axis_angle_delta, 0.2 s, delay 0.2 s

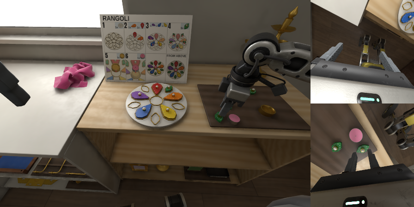R 361 -303 57, 0 0 -100, -81 59 0, 32. L 282 219 264, 0 0 -100, 0 -100 0, 110. Base. Head -10 46. Camera 119 -14 384, 68 -12 -72, -17 -98 0

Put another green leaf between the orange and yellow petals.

right position: -0.1 0.0 -1.5; rotation: -0.55 0.75 0.36 0.1
left position: 0.0 0.0 0.0
base: 0.0 0.0 0.0
head: 0.1 0.0
